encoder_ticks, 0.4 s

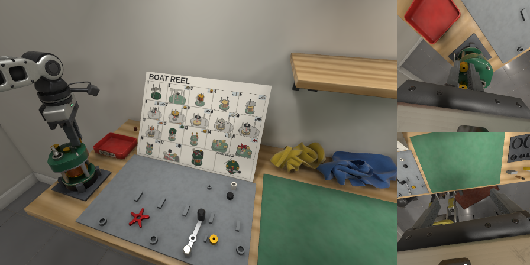R joints 131 64 -98 100 -66 115 -140, 370 -330 363, 0 0 -100, 0 -100 0, 110. L joints 105 64 -112 72 99 -84 -52, 481 468 137, 0 0 -100, -85 -52 0, 19. Torso joints 418. Base. Head 13 36. Camera 125 20 481, 79 18 -58, 23 -97 0
3542,2780,936,3189,1298,3361,458,110,3240,2775,771,2868,3176,1097,1453,19,418,0,0,2048,2197,2453

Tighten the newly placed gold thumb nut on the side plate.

3542,2780,936,3189,1298,3361,458,110,3233,2780,783,2874,3168,1097,831,0,418,0,0,2048,2197,2453
